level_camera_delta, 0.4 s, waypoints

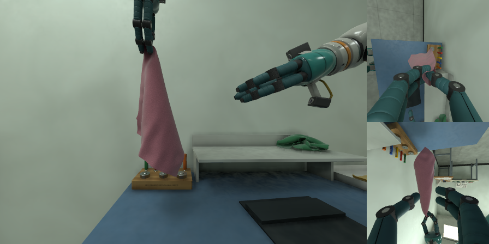R 134 -63 271, -90 36 26, -24 9 -97, 30, tips 0 -24 145, 12 23 146, -12 23 147. L -98 -200 325, -12 94 30, 2 -30 95, 0, tips 0 4 146, 12 -2 147, -12 -6 148. Base. Head 0 0. Camera 1106, 0 0 100, 100 0 0

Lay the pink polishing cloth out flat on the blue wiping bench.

R504551487497498525500t500500500i500501500m500500500 L502496502501500511500t500483491i500514493m500514493
